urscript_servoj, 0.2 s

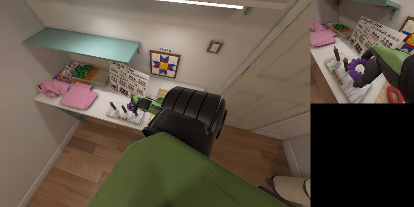R joints -18 23 111 -53 70, 425 -286 949, 30 28 -91, 69 -73 0, 80, tips 15 0 125, 24 95 126, 7 95 125, -10 42 56. Torso joints 902. Base. Head -58 60. Camera 85 -57 1640, 26 -42 -87, -85 -53 0
servoj([-0.3143, 0.4081, 1.9419, -0.9304, 1.2272])
rq_move(42)
set_thumb([0.015, 0.000, 0.125])
set_index([0.024, 0.095, 0.126])
set_middle([0.007, 0.095, 0.125])
set_ring([-0.010, 0.042, 0.056])
set_torso([0.902])
set_base([0.000, 0.000, 0.0000])
set_head([-1.0124, 1.0488])

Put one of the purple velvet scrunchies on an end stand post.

servoj([-0.3142, 0.4062, 1.9365, -0.9285, 1.2232])
rq_move(81)
set_thumb([0.016, 0.012, 0.125])
set_index([0.024, 0.091, 0.126])
set_middle([0.007, 0.087, 0.125])
